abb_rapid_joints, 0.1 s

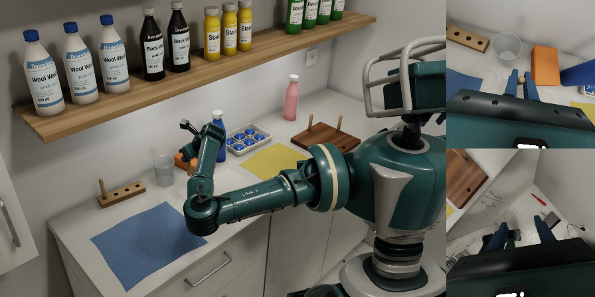R joints 142 88 -110 133 -81 98 -134, 340 -338 215, 35 0 -94, -1 -100 -1, 55. L joints 121 103 -113 121 -124 73 -126, 415 526 131, 57 34 -75, 53 -85 2, 13. Torso joints 377. Base. Camera -704 632 916, 81 -17 -56, -20 -98 0
T_ROB_R: MoveAbsJ [141.7,87.5,-109.6,132.9,-80.8,97.6,-133.8], vmax, fine, tool0;
T_ROB_R: g_MoveTo 55.3;
T_ROB_L: MoveAbsJ [120.5,102.8,-113.1,121.0,-124.2,72.5,-126.0], vmax, fine, tool0;
T_ROB_L: g_MoveTo 13.0;
Set_torso [377.1];
Set_base [0.0,0.0,0.0];

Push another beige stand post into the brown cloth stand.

T_ROB_L: MoveAbsJ [118.2,97.9,-112.8,126.9,-125.0,73.9,-118.4], vmax, fine, tool0;
T_ROB_L: g_MoveTo 0.0;
Set_base [-0.3,0.1,0.0];
